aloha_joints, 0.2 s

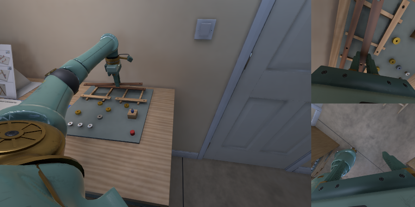R joints 169 83 -133 107 164 -147 83, 381 -469 1098, 0 0 -100, 0 -100 0, 110. L joints 72 68 -41 54 113 -127 -21, 473 649 939, 0 0 -100, -71 -70 0, 19. Torso joints 265. Base. Camera 159 59 1310, 56 53 -63, 69 -73 0
[1.263, 1.187, -0.713, 0.948, 1.976, -2.216, -0.366, 0.17, 2.955, 1.449, -2.321, 1.862, 2.854, -2.560, 1.442, 1.00, 0.265, 0.000, 0.000, 0.000]

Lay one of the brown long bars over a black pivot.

[1.266, 1.220, -0.725, 0.974, 2.012, -2.230, -0.216, 0.00, 2.955, 1.449, -2.321, 1.862, 2.854, -2.560, 1.442, 1.00, 0.265, 0.000, 0.000, 0.000]
